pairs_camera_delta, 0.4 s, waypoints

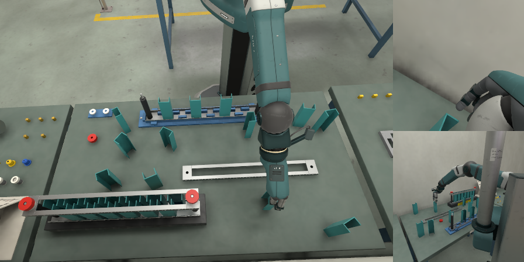R 219 171 628, 19 51 84, -11 86 -50, 39, tips 15 10 125, 15 83 126, 6 44 74. Base. Camera 773, -4 -50 -86

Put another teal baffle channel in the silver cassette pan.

position x=+1 y=+11 z=+18 rotation rx=+0.2 ry=+0.3 rz=+0.0 thumb thumb_x=+0 thumb_y=+0 thumb_z=+0 index index_x=-1 index_y=+0 index_z=+0 middle middle_x=+0 middle_y=-1 middle_z=-1 | base forward=+0 left=+0 turn_left=+0.0
